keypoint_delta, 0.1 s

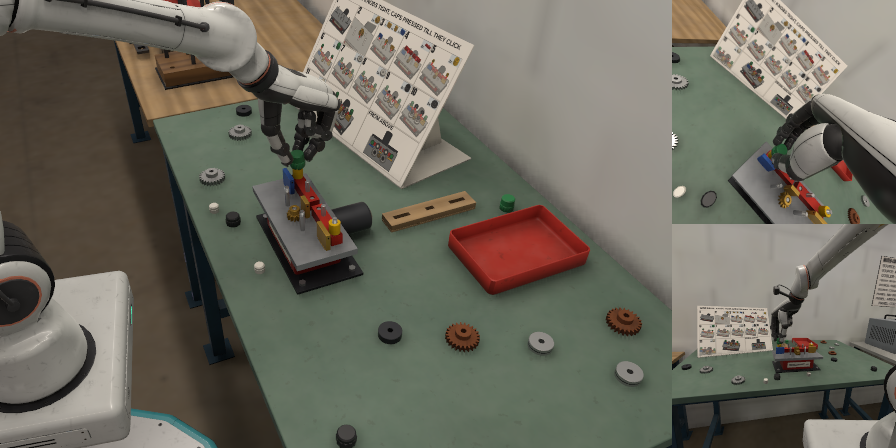R -69 613 944, 0 100 1, 75 -1 66, 14, tips 22 47 176, 34 81 178, 9 85 178, -15 60 80, -31 60 72. Base. Camera 755, 0 64 77, 100 0 0

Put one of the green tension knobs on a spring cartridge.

R500499499510499508490500488t502522493i497487495m499489496r500500500l501499500 B500500500
